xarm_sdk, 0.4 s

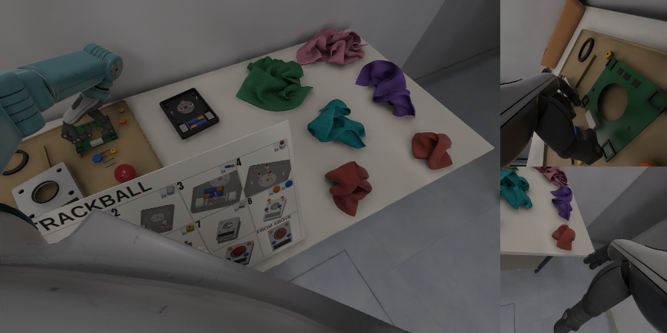R 392 -410 189, 0 0 -100, 100 0 0, 96, tips 15 -12 123, 21 106 124, 4 106 125. L 345 575 25, -28 -16 -95, 79 -60 -13, 28, tips 16 -17 107, 16 -77 107, 7 -44 74. Base. Head 20 60. Camera 122 23 570, 47 17 -87, 34 -94 0
right.set_servo_cartesian([391.5, -410.0, 188.9, 180.0, 0.0, 90.0])
right.set_gripper_position(850)
right.move_thumb(15.0, -11.9, 123.1)
right.move_index(21.2, 105.6, 124.2)
right.move_middle(4.0, 106.2, 125.3)
left.set_servo_cartesian([345.5, 575.3, 25.0, -172.1, 16.9, 55.2])
left.set_gripper_position(247)
left.move_thumb(15.9, -17.3, 106.7)
left.move_index(16.4, -76.6, 107.1)
left.move_middle(6.5, -43.9, 74.3)
base.move(0.0, 0.0, 0.0)
head.move(20.0, 60.1)

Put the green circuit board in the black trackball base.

right.set_servo_cartesian([391.6, -410.0, 188.7, 180.0, 0.0, 90.0])
left.set_servo_cartesian([345.0, 574.8, 11.7, -172.1, 16.9, 55.2])
left.move_thumb(15.5, -17.7, 107.2)
left.move_index(16.4, -76.7, 107.0)
left.move_middle(6.5, -43.9, 74.4)
base.move(-0.2, 0.1, 0.0)
head.move(19.9, 60.2)
